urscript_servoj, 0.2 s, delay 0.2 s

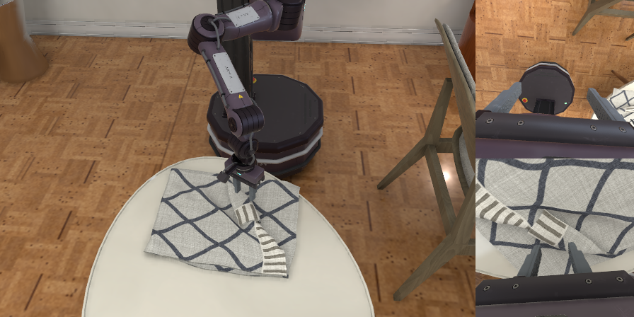R joints 80 140 -108 87 -66 8 -22, -20 -670 463, 0 0 -100, -87 50 0, 44. L joints 168 -1 -124 91 -48 78 -172, 372 -49 875, 0 0 -100, 0 -100 0, 110. Torso joints 329. Camera 86 -1522 1489, -10 69 -71, 99 11 -3
servoj([1.4044, 2.4361, -1.8883, 1.5206, -1.1485, 0.1475, -0.3790]) # right
rq_move(152) # right
servoj([2.9349, -0.0216, -2.1563, 1.5805, -0.8458, 1.3580, -2.9987]) # left
rq_move(0) # left
set_torso([0.329])

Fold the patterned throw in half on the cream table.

servoj([1.4375, 2.4058, -1.9074, 1.4613, -1.1554, 0.1441, -0.2751]) # right
rq_move(140) # right
